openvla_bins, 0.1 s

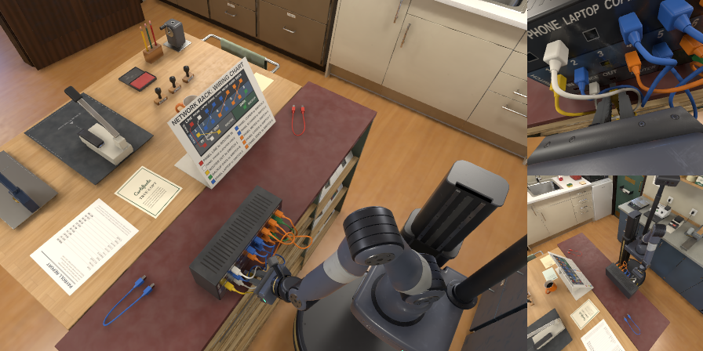R -35 313 1122, -64 1 77, 56 -67 48, 15. Base. Camera 2005, 0 -58 -82

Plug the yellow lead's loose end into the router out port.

128 127 128 128 128 128 0 128 128 128
